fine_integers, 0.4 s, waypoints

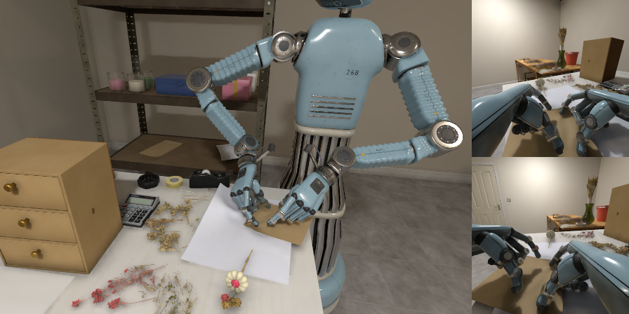R 406 -210 14, 20 61 -77, 95 -31 1, 48, tips 17 39 127, 17 138 127, 7 69 82, -9 63 72, -20 61 62. L 424 -164 39, -20 -59 -78, -94 34 -1, 46, tips 16 -40 127, 15 -137 128, 7 -69 81, -9 -62 72, -21 -61 62. Camera 1050 -205 493, -90 -12 -42, -15 99 3
40629,-20977,1438,-21212,-15524,-7800,4775,1681,3933,12727,1653,13824,12709,739,6893,8163,-926,6299,7221,-2038,6061,6250,42422,-16381,3855,14626,-20871,5250,4638,1554,-3985,12727,1527,-13668,12811,675,-6880,8139,-907,-6247,7160,-2060,-6080,6228

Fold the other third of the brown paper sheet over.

40551,-20967,1024,-21233,-15482,-7678,4768,1576,3958,12640,1579,13860,12740,746,6869,8136,-1005,6266,7166,-1968,6054,6261,45252,-15039,4932,13788,-24007,4158,4693,1573,-3961,12728,1606,-13837,12738,677,-6865,8133,-917,-6251,7167,-1989,-6094,6194
